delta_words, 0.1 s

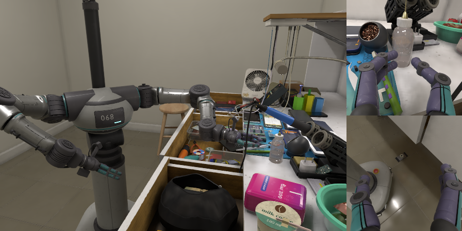R -203 423 685, 64 62 46, 65 -10 -76, 83, tips 0 -50 96, 8 49 97, -8 49 97. L 264 330 692, 85 5 -53, -53 0 -85, 16, tips 0 14 96, 8 -13 97, -8 -13 96. Camera 1137, 0 32 95, 100 0 0

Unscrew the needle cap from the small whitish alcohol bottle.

L right 11 near 6 open 16t500509500i500491500m500491500
